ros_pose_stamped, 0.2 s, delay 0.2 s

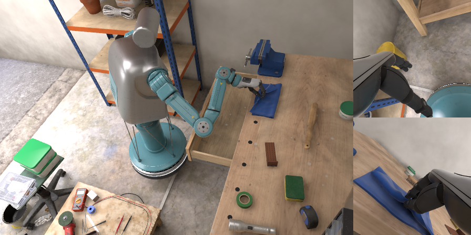R 557 -473 915, 35 -36 -87, 60 -62 50, 0, tips 15 38 124, 21 51 126, 4 50 126. L 244 -47 536, -29 0 -96, -96 0 29, 96, tips 15 12 123, 21 -106 124, 4 -106 125. Camera -52 -1260 1960, 13 64 -76, 90 -39 -17
right_pose: {position: {x: 0.5572, y: -0.4726, z: 0.9149}, orientation: {x: 0.895, y: 0.362, z: 0.096, w: 0.240}}
right_gripper: {position: 0.0000}
right_thumb: {thumb_x: 0.0146, thumb_y: 0.0380, thumb_z: 0.1243}
right_index: {index_x: 0.0211, index_y: 0.0510, index_z: 0.1257}
right_middle: {middle_x: 0.0037, middle_y: 0.0499, middle_z: 0.1260}
left_pose: {position: {x: 0.2444, y: -0.0469, z: 0.5360}, orientation: {x: 0.699, y: -0.700, z: -0.102, w: 0.103}}
left_gripper: {position: 0.0960}
left_thumb: {thumb_x: 0.0152, thumb_y: 0.0119, thumb_z: 0.1231}
left_index: {index_x: 0.0212, index_y: -0.1056, index_z: 0.1243}
left_middle: {middle_x: 0.0041, middle_y: -0.1062, middle_z: 0.1253}

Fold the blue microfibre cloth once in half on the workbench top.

right_pose: {position: {x: 0.5530, y: -0.4685, z: 0.9158}, orientation: {x: 0.896, y: 0.362, z: 0.096, w: 0.240}}
right_gripper: {position: 0.0283}
right_thumb: {thumb_x: 0.0149, thumb_y: 0.0217, thumb_z: 0.1241}
right_index: {index_x: 0.0210, index_y: 0.0696, index_z: 0.1249}
right_middle: {middle_x: 0.0038, middle_y: 0.0699, middle_z: 0.1252}
left_pose: {position: {x: 0.2444, y: -0.0471, z: 0.5360}, orientation: {x: 0.699, y: -0.700, z: -0.101, w: 0.102}}
